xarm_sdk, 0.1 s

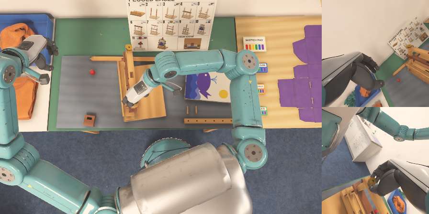R 385 34 333, 6 19 -98, -19 97 18, 15, tips 13 33 123, 24 65 125, 6 60 123. L 560 223 508, 0 0 -100, -91 42 0, 33, tips 15 -23 125, 24 -70 125, 7 -71 126. Base. Camera 188 13 1154, 16 -7 -98, -38 -93 0
right.set_servo_cartesian([385.0, 33.7, 333.3, 169.7, 5.4, -170.0])
right.set_gripper_position(132)
right.move_thumb(13.1, 32.6, 123.2)
right.move_index(23.8, 64.6, 125.2)
right.move_middle(5.7, 60.5, 123.5)
left.set_servo_cartesian([560.3, 223.1, 508.3, 180.0, 0.1, -115.1])
left.set_gripper_position(289)
left.move_thumb(15.5, -22.9, 124.6)
left.move_index(23.8, -70.1, 125.2)
left.move_middle(6.8, -71.0, 125.7)
base.move(0.0, 0.0, 0.0)

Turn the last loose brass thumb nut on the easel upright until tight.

right.set_servo_cartesian([384.0, 34.1, 334.3, 168.5, 0.6, -193.5])
right.set_gripper_position(0)
right.move_thumb(18.2, 51.8, 117.0)
right.move_index(22.0, 51.2, 121.2)
right.move_middle(6.2, 53.6, 120.7)
left.set_servo_cartesian([560.5, 223.3, 508.1, 180.0, 0.1, -115.1])
left.set_gripper_position(293)
left.move_thumb(15.6, -23.4, 124.7)
left.move_index(23.8, -70.8, 125.1)
left.move_middle(6.8, -70.9, 125.7)
base.move(-0.1, -0.1, 0.0)
